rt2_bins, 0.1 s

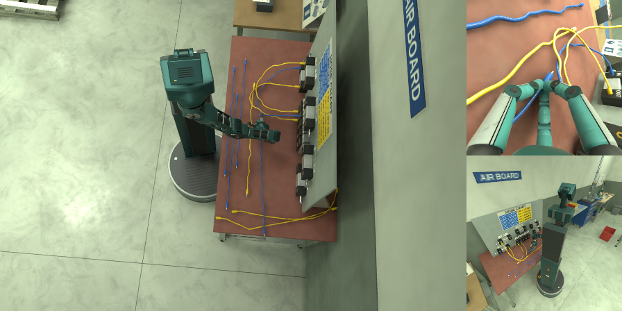R -12 390 29, -76 19 -62, -9 92 39, 0, tips 0 -10 154, 5 3 152, -9 5 154. Base. Camera 805 -21 2122, -29 9 -95, 22 98 3

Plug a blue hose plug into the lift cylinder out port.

0 128 128 133 129 128 119 255 128 128 128 128 128 128 128 128 128 128 128 128
